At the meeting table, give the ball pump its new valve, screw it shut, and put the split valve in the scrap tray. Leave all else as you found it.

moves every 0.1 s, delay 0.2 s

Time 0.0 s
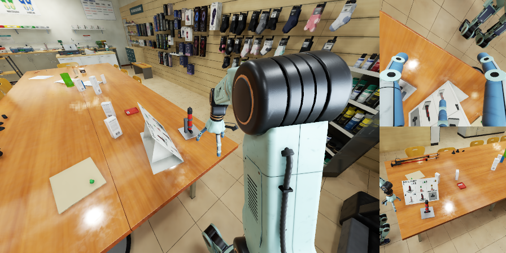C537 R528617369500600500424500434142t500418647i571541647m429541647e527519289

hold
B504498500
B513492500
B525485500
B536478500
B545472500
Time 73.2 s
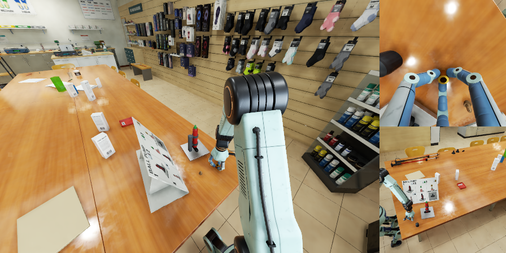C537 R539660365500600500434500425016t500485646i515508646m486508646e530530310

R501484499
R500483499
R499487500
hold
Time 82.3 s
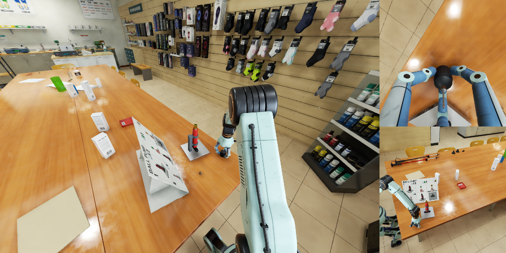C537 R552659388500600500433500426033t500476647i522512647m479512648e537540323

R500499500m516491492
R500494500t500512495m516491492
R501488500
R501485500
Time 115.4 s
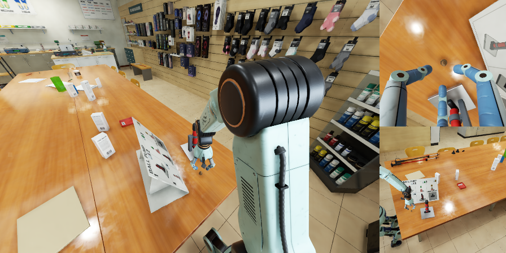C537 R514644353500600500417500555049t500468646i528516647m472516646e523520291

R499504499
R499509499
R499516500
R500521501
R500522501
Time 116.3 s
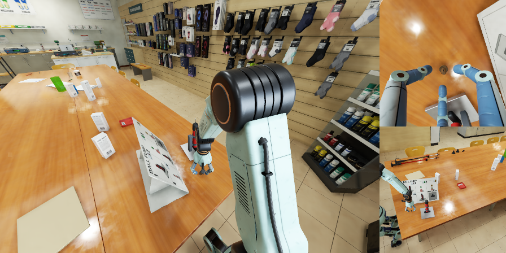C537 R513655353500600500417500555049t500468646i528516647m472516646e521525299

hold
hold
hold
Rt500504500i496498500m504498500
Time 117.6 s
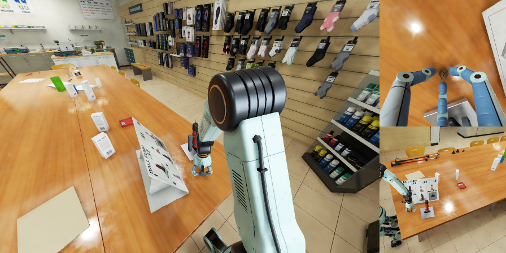C537 R513658353500600500417500555031t500477646i520512647m480512646e521526301

Rt500504500i495498500m504498500
Rt500504500i495498500m504498500
Rt500504500i495497500m504498500
Rt500504500i496497500m504497500
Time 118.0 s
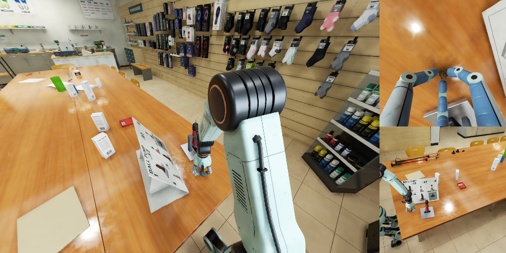C537 R513658353500600500417500555020t500482646i515509647m484509646e521526301

Rt500504500i495497500m504497500
Rt500504500i495497500m504497500
Rt500504500i495497500m505498500
Rt500501500i497498499m502499499
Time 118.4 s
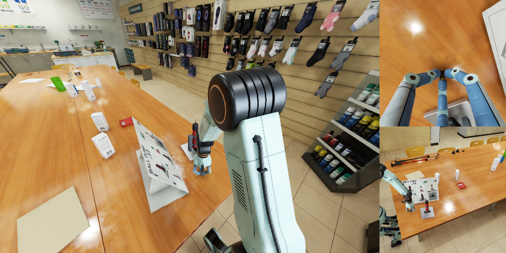C537 R513658353500600500417500555010t500486646i511506647m488507647e521526301

Rt500504498i493496495m506496496
Rt500506496i490495493m509495494
R500498500
R501494500
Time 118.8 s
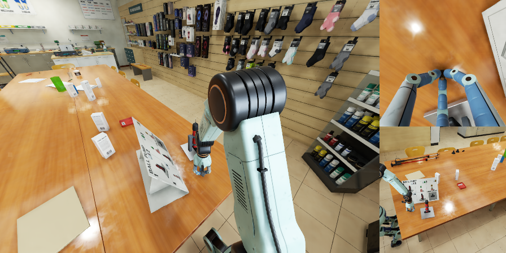C537 R513658353500600500417500555009t500487647i510505648m489506647e521526301

R501487501
R500479500t500505498
R500474499
R500473499
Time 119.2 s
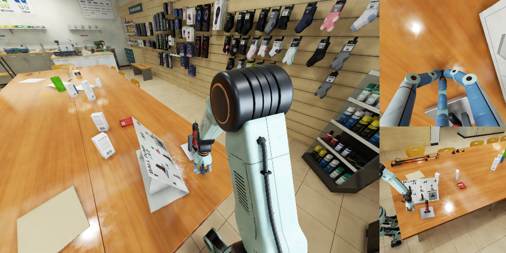C537 R514654353500600500417500555008t500488646i510505647m489506646e521524299

R500478500
R500484501
R500490502
hold
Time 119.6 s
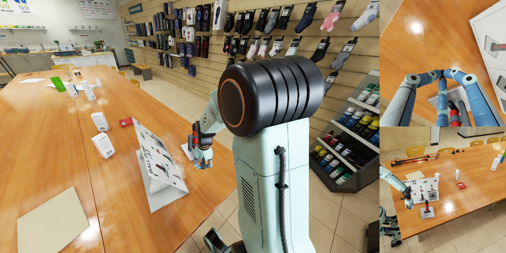C537 R514644353500600501417500555008t500488646i510505647m489506646e523520291

hold
hold
B499500501
Ri490497495 B498498503
B497496505
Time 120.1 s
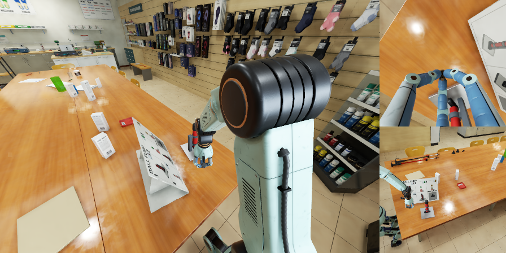C537 R514642353500600500417500555008t500488646i510505647m489506646e523520290

B496493508
B494491511
B492489514
B491487516
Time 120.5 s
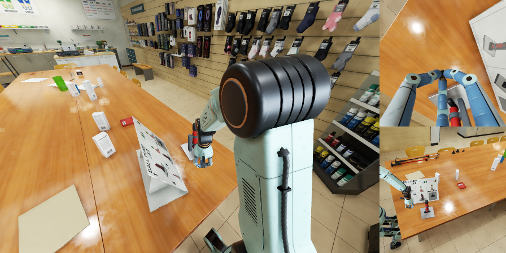C537 R514642353500600500417500555008t500488646i510505647m489506646e524520290

B489484520
B488482522
B487480524
B486479527
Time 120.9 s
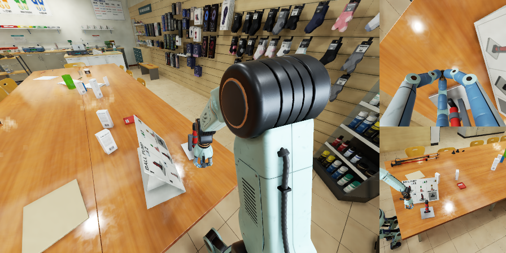C537 R514642353500600500417500555008t500488646i510505647m489506646e524520290

R500500500 B485477530
B484475531
B482472534
B481470536
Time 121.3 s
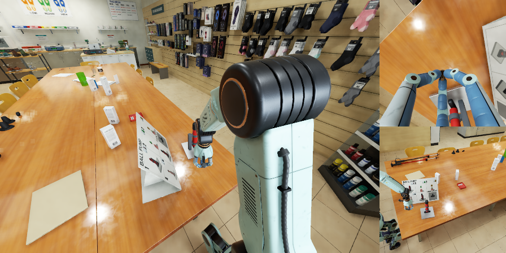C537 R514642353500600500417500555008t500488646i510505647m489506646e523520290

B480469538
B479468540
B478466543
B477465543
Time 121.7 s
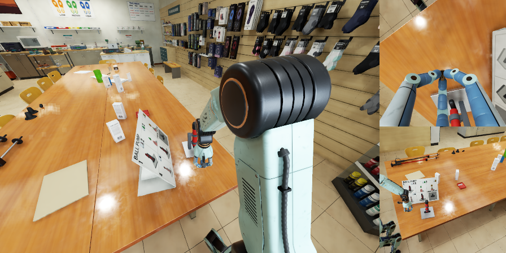C537 R514642353500600500417500555008t500488646i510505647m489506646e523520290

B477464544
B476462547
B476462547
B475461548
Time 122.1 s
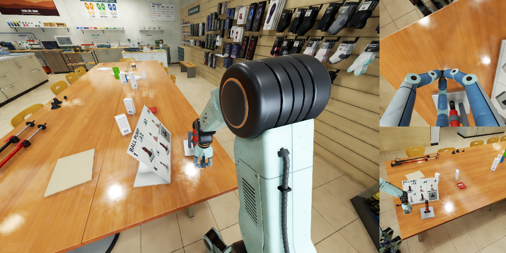C537 R514642353500600500417500555008t500488646i510505647m489506646e524520290

B475460549
B474459550
B474459550
B473458552
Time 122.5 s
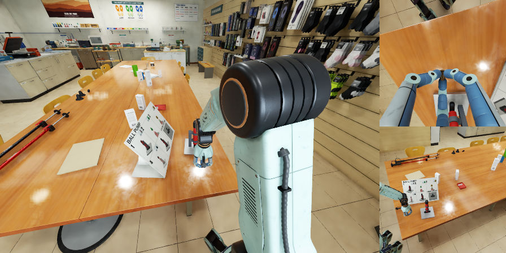C537 R514642353500600500417500555008t500488646i510505647m489506646e524520290

B474458552
B474458552
Ri490498495m508495495 B474459551
B473458551
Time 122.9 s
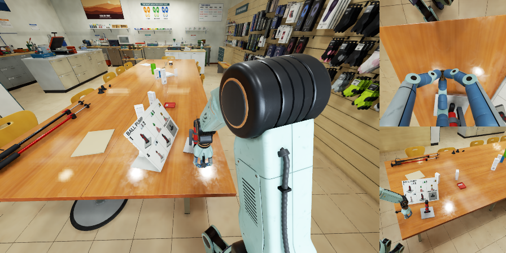C537 R514642353500600500417500555008t500488646i510505647m489506646e523520290

B473458551
B474459551
Rt500504498i492498496m508496496 B475459550
Rt500503499i493498497m507497497 B475460548
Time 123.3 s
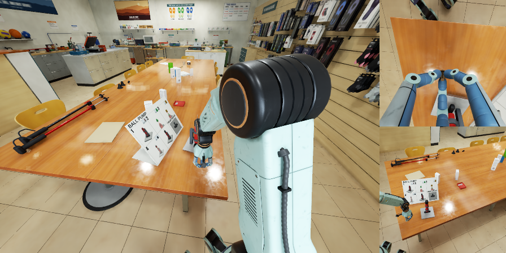C537 R514642353500600500417500555008t500488646i509506647m489506646e523520290

B475461548
B476462548
B477463546
B477464544
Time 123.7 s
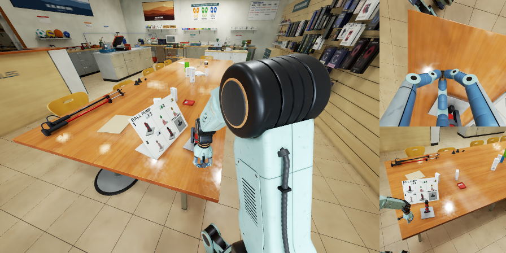C537 R514642353500600500417500555008t500488646i509506647m489506647e526520290

B477466542
B478467540
B480468539
B481470537
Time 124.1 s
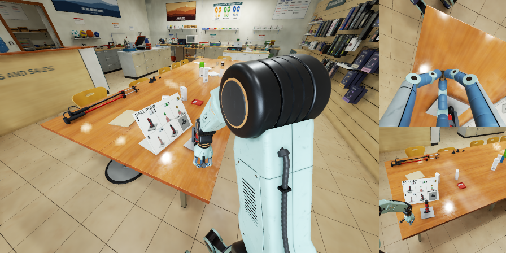C537 R514642353500600500417500555008t500488646i509506647m489506647e523520290

B482472536
B483474533
B483475531
B484477528
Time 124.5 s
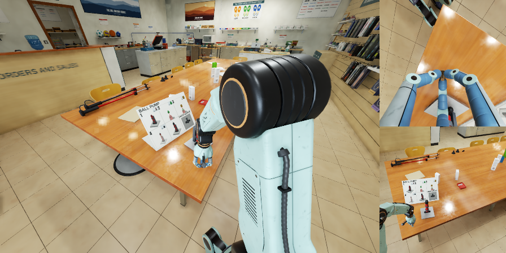C537 R514642353500600500417500555008t500488646i509506647m489506647e523520290

B486479526
B488481524
B489483521
B490485518
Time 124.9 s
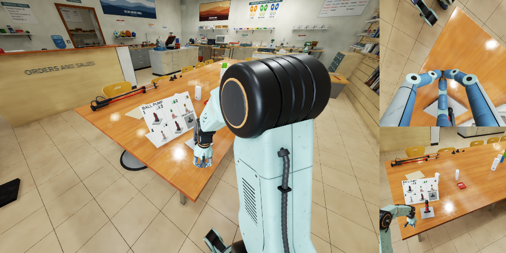C537 R514642353500600500417500555008t500488646i509506647m489506647e523520290

B491488516
B493490513
B495492510
B496494507
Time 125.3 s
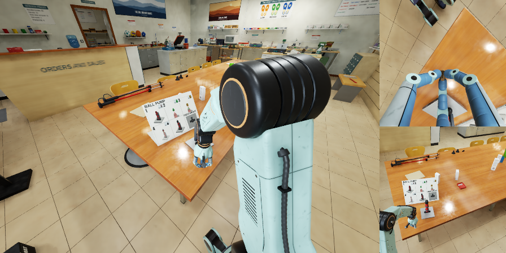C537 R514642353500600500417500555008t500488646i509506647m489506647e523520290

B498497504
hold
hold
hold
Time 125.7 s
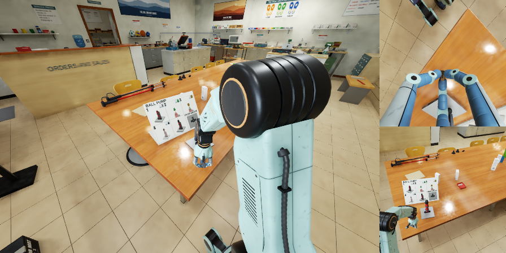C537 R514642353500600500417500555008t500488646i509506647m489506647e523520290

hold
hold
hold
B501498500
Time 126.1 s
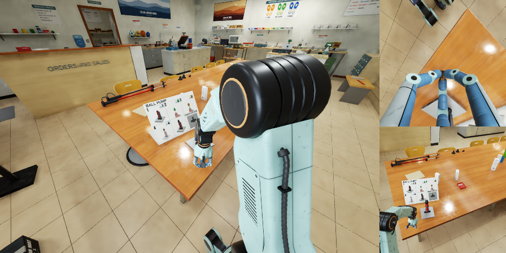C537 R514642353500600500417500555008t500488646i509506647m489506647e523520290

B501496500
B501494500
B501493500
B502491500
B502490500
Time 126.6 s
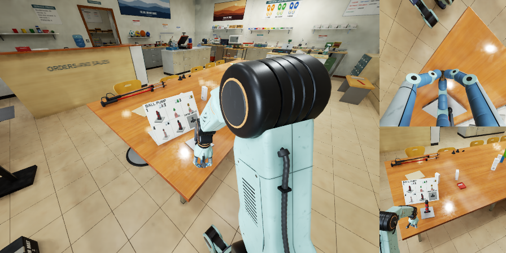C537 R514642353500600500417500555008t500488646i509506647m489506647e524520290

B503488500
B503487500
B503486500
Ri494497497 B503484500
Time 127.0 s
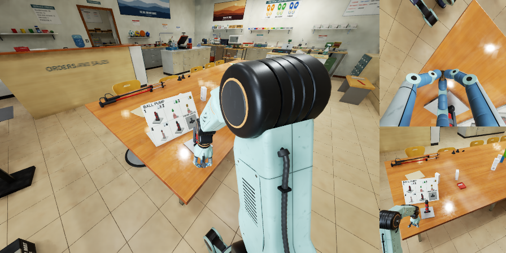C537 R514642353500600500417500555008t500488646i509506647m489506647e523520290

B504482500
B504481501
B504480501
B505479500
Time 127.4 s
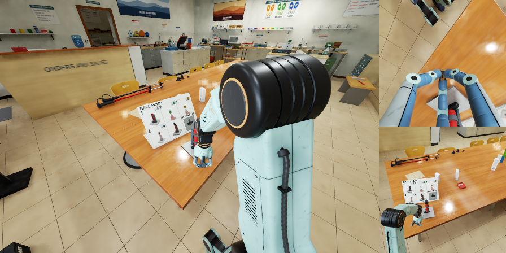C537 R514642353500600500417500555008t500488646i510506647m489506647e523520290

B505477500
B505476500
B506475500
B506474500
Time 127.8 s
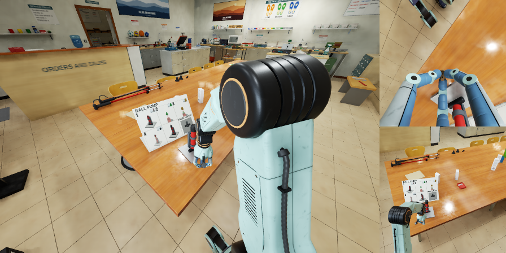C537 R514642353500600500417500555008t500488646i510506647m489506647e524520290

B506472500
B506471500
B506470501
B507469501
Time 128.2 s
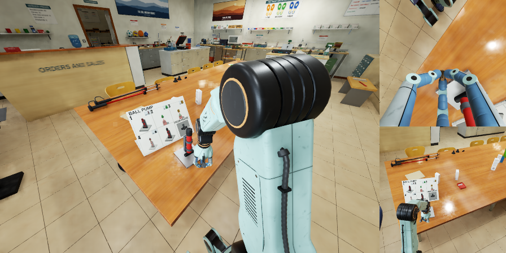C537 R514642353500600500417500555008t500488646i510506647m489506647e525520291

B507468500
B507467500
B507466500
B508465500
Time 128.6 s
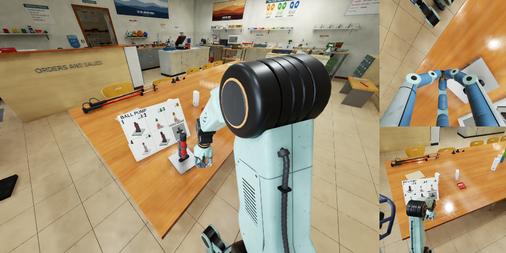C537 R514642353500600500417500555008t500488646i510506647m489506647e523520290

B508464500
B508464501
B508462501
B508462500
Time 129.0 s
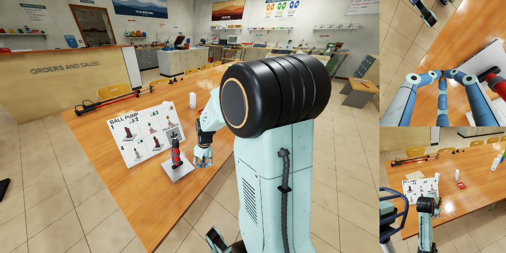C537 R514642353500600500417500555008t500488646i510506647m489506647e523520290

B508462500
B508462500
B509461500
B509460500
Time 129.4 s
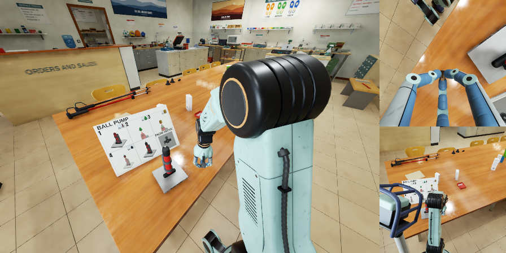C537 R514642353500600500417500555008t500488646i510506647m489506647e523520290

B509460501
B509460501
B509459500
B509458500
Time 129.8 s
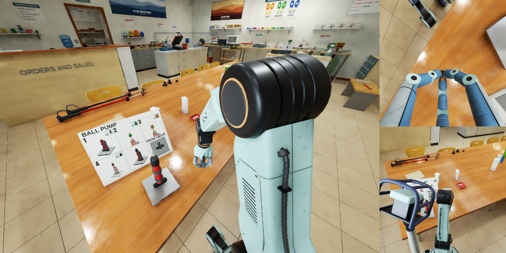C537 R514642353500600500417500555008t500488646i510506647m489506647e523520290

B509458500
B509458501
Ri494498497m507496496 B509459501
B509458500
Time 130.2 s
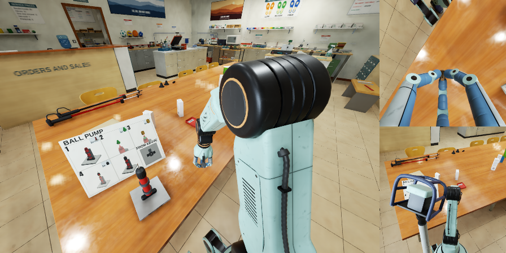C537 R514642353500600500417500555008t500488646i510506647m489506647e523520290

B509459500
B509459500
B509459501
B508459501
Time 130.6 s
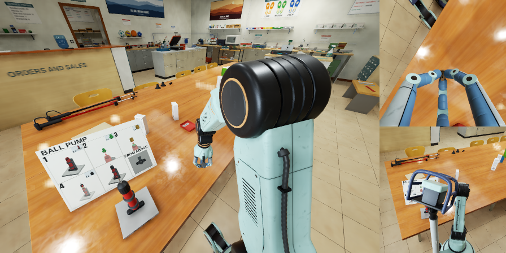C537 R514642353500600500417500555008t500488646i510506647m489506646e523520290

B508460500
B509460500
B509461500
B508461500
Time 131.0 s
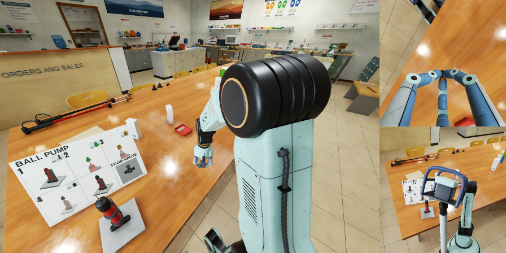C537 R514642353500600500417500555008t500488646i510506647m489506646e523520290

B508461500
B508462501
B509462501
B508463500
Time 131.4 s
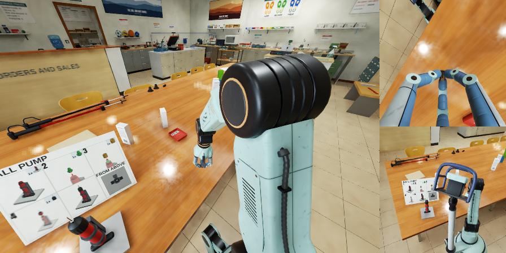C537 R514642353500600500417500555008t500488646i510506647m489506646e523520290

B508465500
B507465500
B507465501
B507467501
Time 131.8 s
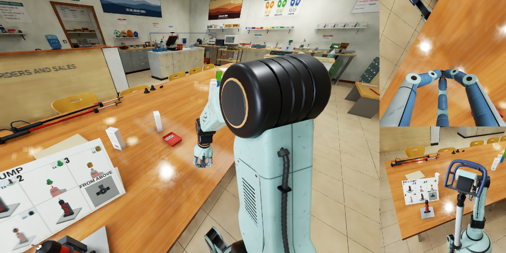C537 R514642353500600500417500555008t500488646i510506647m489506646e523520290

B507468500
B507469500
B507470500
B507470500
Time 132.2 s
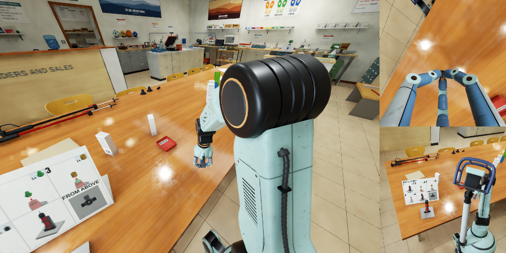C537 R514642353500600500417500555008t500488646i510506647m489506646e523520290

B506472500
B506473500
B505474500
B505476501
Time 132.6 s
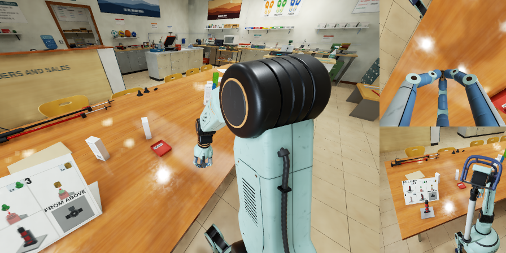C537 R514642353500600500417500555008t500488646i510506647m489506646e523520290

B505477501
B505478500
B505479500
B504481500
